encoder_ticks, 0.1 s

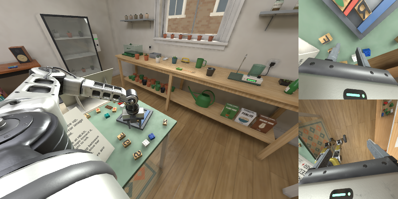R joints -3 114 31 113 -56 103 -145, 312 -345 1241, 0 0 -100, 0 -100 0, 110. L joints 84 79 -110 113 -102 67 84, 348 369 901, 0 0 -100, 74 -68 0, 49. Torso joints 487. Base. Head 40 36. Camera 107 56 1376, 62 52 -59, 64 -77 0
2015,3350,2401,3333,1412,3224,394,110,3008,2946,793,3335,887,2808,3008,49,487,0,0,2048,2503,2458

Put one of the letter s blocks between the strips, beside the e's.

2015,3349,2401,3334,1412,3224,394,110,2981,2950,793,3458,821,2821,3253,54,487,0,0,2048,2503,2458
